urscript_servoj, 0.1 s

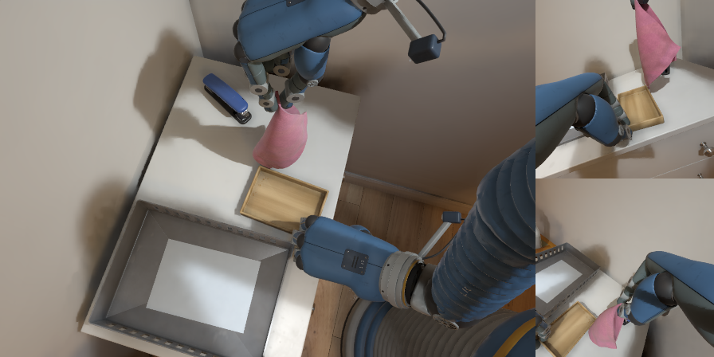R joints 120 -10 48 61 -26 -34 -13, 737 250 286, -6 5 -100, 56 83 0, 0, tips 26 61 198, 35 84 201, 11 72 101, -19 69 90. L joints 119 -10 14 135 45 68 26, 539 260 32, 32 -1 -95, -66 -72 -22, 0, tips 26 -61 198, 30 -88 200, 11 -71 108, -19 -67 96. Torso joints 305. Camera 469 417 817, 27 -15 -95, -49 -87 0
servoj([2.0903, -0.1665, 0.8370, 1.0673, -0.4546, -0.5990, -0.2188]) # right
rq_move(255) # right
set_thumb([0.026, 0.061, 0.198]) # right
set_index([0.035, 0.084, 0.201]) # right
set_middle([0.011, 0.072, 0.101]) # right
set_ring([-0.019, 0.069, 0.090]) # right
servoj([2.0819, -0.1752, 0.2383, 2.3555, 0.7909, 1.1831, 0.4536]) # left
rq_move(255) # left
set_thumb([0.026, -0.061, 0.198]) # left
set_index([0.030, -0.088, 0.200]) # left
set_middle([0.011, -0.071, 0.108]) # left
set_ring([-0.019, -0.067, 0.096]) # left
set_torso([0.305])

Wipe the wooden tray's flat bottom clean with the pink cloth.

servoj([1.9687, -0.2193, 0.8854, 0.9445, -0.4367, -0.5961, -0.2839]) # right
set_thumb([0.029, 0.084, 0.190]) # right
set_index([0.035, 0.059, 0.191]) # right
set_middle([0.011, 0.072, 0.102]) # right
servoj([2.0814, -0.1763, 0.2389, 2.3554, 0.7915, 1.1841, 0.4539]) # left
set_thumb([0.028, -0.067, 0.196]) # left
set_index([0.031, -0.082, 0.198]) # left
set_middle([0.011, -0.071, 0.107]) # left
set_ring([-0.019, -0.067, 0.095]) # left
